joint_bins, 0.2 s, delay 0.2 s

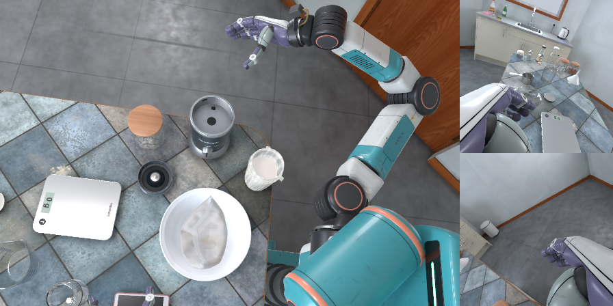R joints 92 127 -58 119 103 -62 93, 320 -526 1257, 72 51 -47, 39 -86 -34, 93, tips 15 -21 117, 21 115 112, 4 117 115, -13 118 111, -29 114 89. L joints 63 38 -27 130 60 -90 103, 487 60 1211, 16 -81 -57, -95 -27 12, 93, tips 15 10 122, 21 -103 119, 4 -105 123, -13 -106 119, -28 -101 98. Torso joints 405. Camera 364 7 2013, -7 -33 -94, -99 -11 11

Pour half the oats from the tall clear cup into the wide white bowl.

152 140 103 123 156 121 78 255 129 126 127 128 129 127 127 129 128 128 128 128 128 128 128 128 128 128 128 128 128 128 255 128 128 128 128 128 128 128 128 128 128 128 128 128 128 128 128
